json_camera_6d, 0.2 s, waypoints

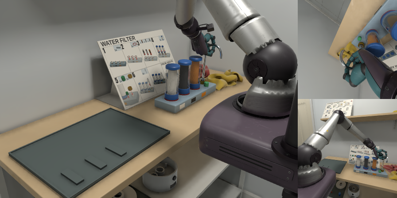R 294 -242 1226, 73 -20 66, -2 95 31, 0, tips 17 34 106, 19 54 109, 6 45 62, -10 43 56, -22 42 51. Base. Camera 484, 0 -92 -39
{"arm": {"position": [0.294, -0.242, 1.226], "rotation": [0.685, 0.240, -0.688, -0.022, 0.950, 0.310], "gripper": 0.000, "thumb": [0.017, 0.034, 0.106], "index": [0.019, 0.054, 0.109], "middle": [0.006, 0.045, 0.062], "ring": [-0.010, 0.043, 0.056], "little": [-0.022, 0.042, 0.051]}, "base": [0.000, 0.000, 0.000]}

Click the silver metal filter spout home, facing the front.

{"arm": {"position": [0.293, -0.238, 1.227], "rotation": [0.687, 0.238, -0.686, -0.022, 0.951, 0.308], "gripper": 0.000, "thumb": [0.018, 0.051, 0.097], "index": [0.023, 0.034, 0.094], "middle": [0.006, 0.045, 0.063], "ring": [-0.010, 0.043, 0.056], "little": [-0.022, 0.042, 0.051]}, "base": [0.000, 0.000, 0.000]}
